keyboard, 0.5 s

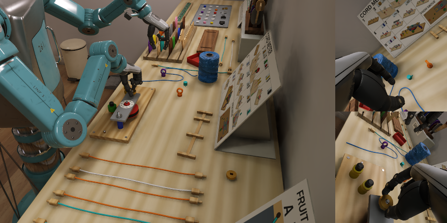R -140 558 901, 0 100 0, 70 0 72, 6, tips 2 31 125, 27 61 125, 7 44 70. L -38 468 1100, 0 100 0, -99 0 12, 17, tips 15 -25 124, 15 -69 126, 7 -44 74. Base. Camera 643, -1 59 81, 100 1 0

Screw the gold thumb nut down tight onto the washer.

R> x6 thumb 6 0 -2 index -6 1 1 L> x1
